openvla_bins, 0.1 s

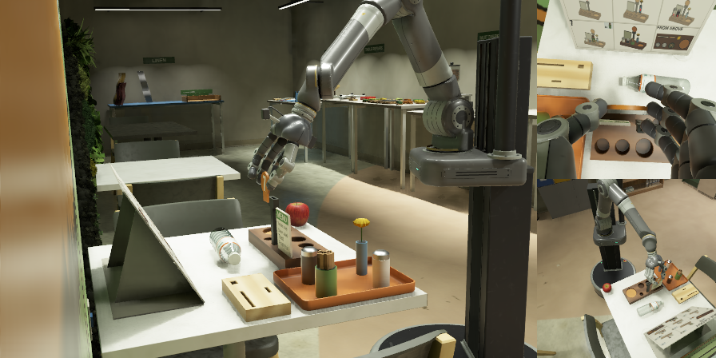R -2 0 1434, -48 88 -2, -34 -16 93, 54, tips 0 -39 176, 30 33 178, 0 38 178, -30 34 178. Base. Camera 1214, -3 -98 -18

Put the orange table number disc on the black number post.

132 121 139 128 128 128 65 128 128 128 128 127 128 128 128 128 128 127 128 128 128 128
